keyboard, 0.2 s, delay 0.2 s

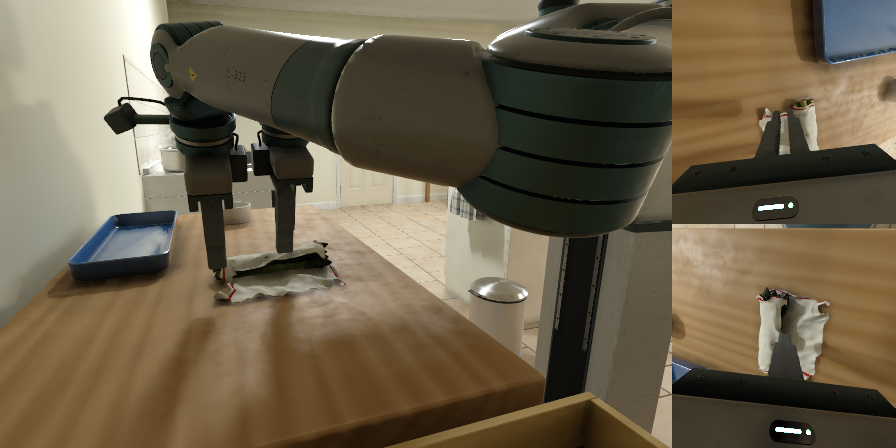R -83 177 589, -10 95 29, 29 30 -91, 0. L -169 173 528, -12 92 38, -28 -39 88, 13. Base. Camera 235, 0 24 97, 100 2 0

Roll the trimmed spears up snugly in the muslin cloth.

-
